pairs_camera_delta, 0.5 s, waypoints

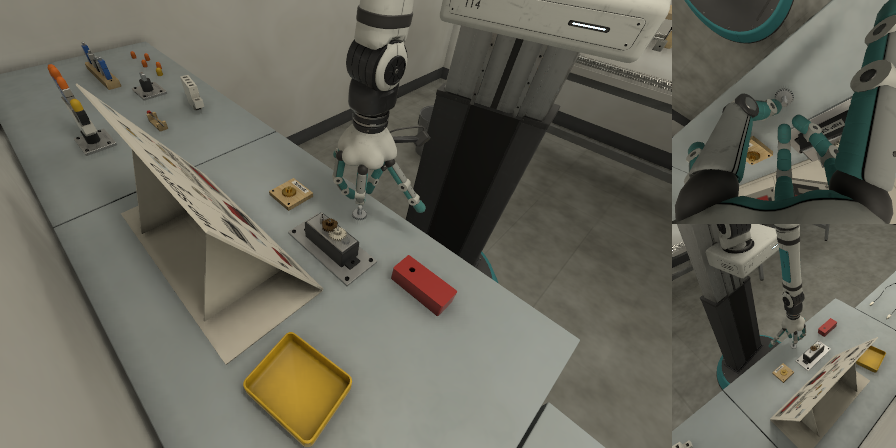R 52 -64 680, -3 69 73, -73 48 -48, 21, tips 0 -19 147, 113 -37 129, 11 15 146, -11 15 146, -112 -37 129. Base. Camera 1334, 3 -69 -73

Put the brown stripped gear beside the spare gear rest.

position x=-20 y=-18 z=-62 rotation rx=+0.1 ry=+0.1 rz=-0.1 grip=+1 thumb thumb_x=+0 thumb_y=-1 thumb_z=+0 index index_x=+1 index_y=+0 index_z=-1 middle middle_x=+0 middle_y=+0 middle_z=+0 ring ring_x=+0 ring_y=+0 ring_z=+0 little little_x=+0 little_y=+0 little_z=+0 | base forward=+0 left=+0 turn_left=+0.0
